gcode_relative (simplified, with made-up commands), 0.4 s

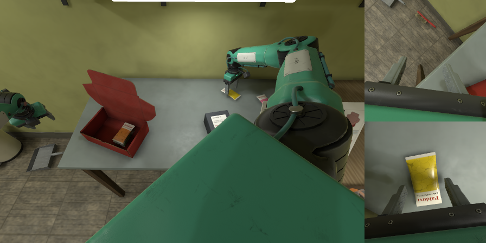R 447 -777 35, -15 0 -99, 1 100 -1, 72. L 848 101 131, 37 -4 -93, -11 -99 0, 70. Base. Head -43 54. Camera 110 -54 731, 43 -40 -81, -69 -73 0

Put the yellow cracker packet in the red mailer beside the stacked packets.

T1 G91 G1 X-0.4 Y0.0 Z-14.1
T2 G91 G1 X0.3 Y-0.1 Z-0.3
